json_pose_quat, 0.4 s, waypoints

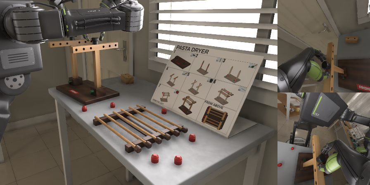R 393 -76 295, -1 1 -100, -80 60 1, 42, tips 15 18 124, 24 76 125, 6 76 125, -10 40 66, -21 39 59. L 423 150 295, 0 0 -100, -93 -38 1, 42, tips 15 -18 124, 23 -75 125, 6 -75 126, -10 -40 66, -21 -39 59. Base. Camera -296 -926 401, 72 61 -33, 65 -76 0
{"right": {"position": [0.393, -0.076, 0.295], "rotation": [0.002, 0.448, -0.894, -0.005], "gripper": 0.042, "thumb": [0.015, 0.018, 0.124], "index": [0.024, 0.076, 0.125], "middle": [0.006, 0.076, 0.125], "ring": [-0.010, 0.040, 0.066], "little": [-0.021, 0.039, 0.059]}, "left": {"position": [0.423, 0.150, 0.295], "rotation": [0.002, 0.830, -0.558, -0.001], "gripper": 0.042, "thumb": [0.015, -0.018, 0.124], "index": [0.023, -0.075, 0.125], "middle": [0.006, -0.075, 0.126], "ring": [-0.010, -0.040, 0.066], "little": [-0.021, -0.039, 0.059]}, "base": [0.000, 0.000, 0.000]}

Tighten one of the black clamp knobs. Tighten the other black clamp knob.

{"right": {"rotation": [0.002, 0.446, -0.895, -0.002], "gripper": 0.019, "thumb": [0.015, 0.030, 0.124], "index": [0.024, 0.064, 0.125], "middle": [0.006, 0.065, 0.125], "little": [-0.021, 0.039, 0.060]}, "left": {"position": [0.422, 0.149, 0.295], "rotation": [0.002, 0.829, -0.559, -0.004], "gripper": 0.019, "thumb": [0.015, -0.029, 0.125], "index": [0.023, -0.063, 0.125], "middle": [0.006, -0.063, 0.126], "ring": [-0.010, -0.040, 0.065], "little": [-0.021, -0.039, 0.060]}, "base": [0.000, 0.000, -0.001]}
